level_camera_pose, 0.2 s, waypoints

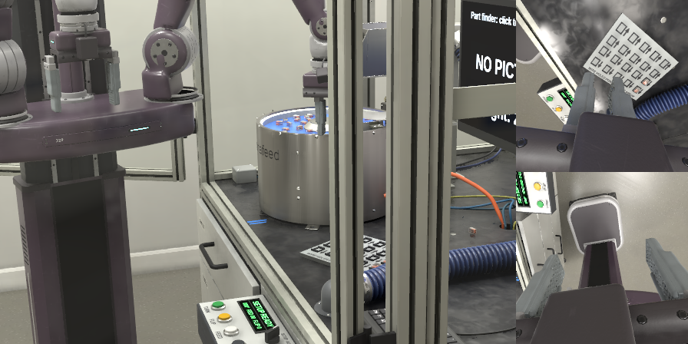R -312 271 1486, 0 100 0, -88 0 -48, 94. L 137 412 1813, 1 100 -1, 93 -1 -36, 19. Base. Camera 673, -1 27 96, 100 4 0
R422568621500600500412500452094 L534603703501600499593499464019 B500500500

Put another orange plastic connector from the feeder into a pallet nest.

L525599725500600500598500482019 B500500499
